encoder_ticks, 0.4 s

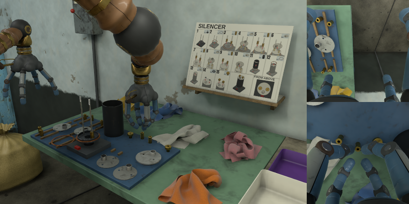R joints 28 50 -89 67 52 -76 -16, 712 -112 81, 0 0 -100, 50 87 0, 27, tips 0 -23 179, 23 0 179, 0 23 178, -23 0 178. L joints -12 2 31 112 -1 -113 -64, 510 379 172, 0 0 -100, -71 71 0, 195, tips 0 110 179, 110 0 179, 0 -110 179, -110 0 179. Torso joints 621. Base. Camera -64 -776 540, 74 58 -33, 61 -79 0
2364,2614,1032,2814,2636,1183,1868,27,0,-23,179,23,0,179,0,23,178,-23,0,178,1911,2065,2398,3320,2041,763,1321,195,0,110,179,110,0,179,0,-110,179,-110,0,179,621,0,0,2048

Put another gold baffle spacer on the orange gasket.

2337,2591,1039,2745,2626,1230,1841,27,0,-23,179,23,0,179,0,23,178,-23,0,178,1911,2065,2398,3320,2041,763,1321,195,0,110,179,110,0,179,0,-110,179,-110,0,179,621,0,0,2048
